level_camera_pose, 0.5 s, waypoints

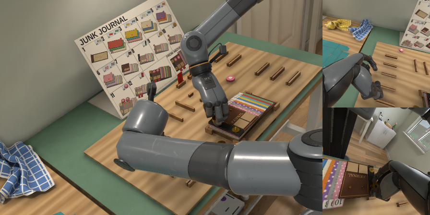R 66 709 847, 0 100 1, 30 1 -95, 17, tips 16 28 124, 25 60 124, 6 62 124, -14 43 57. L -107 639 675, 42 78 47, 90 -39 -17, 18, tips 17 -22 107, 26 -70 109, 6 -44 75, -13 -40 67. Base. Camera 1581, -9 61 79, 99 14 0
R517677462500600501530501405017t500500500i500500500m500500500r500500500 L473660419542578547590461483018t500500500i500500500m500500500r500500500 B500500500

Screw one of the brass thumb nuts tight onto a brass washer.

R517677461501600500462500408002t502519494i500494498m500491496 L473660418542578547590461483019m500500499 B499500500
